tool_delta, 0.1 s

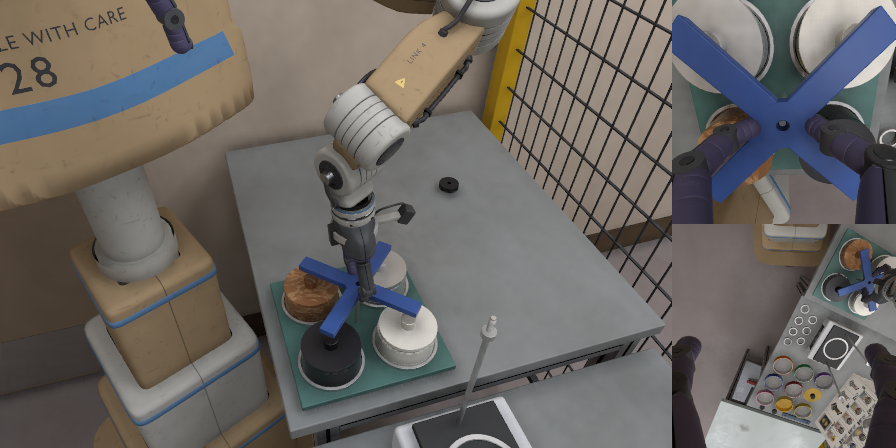R -179 168 342, 0 100 0, 78 0 63, 126, tips 0 -74 146, 0 74 147. L 29 622 523, 6 100 2, 29 0 -96, 33, tips 0 24 145, 0 -26 146. Base. Camera 740, -1 69 72, 100 1 0

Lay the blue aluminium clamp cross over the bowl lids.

R500500500500500500500 L500499502500500500485t500480492i500532486 B500500500
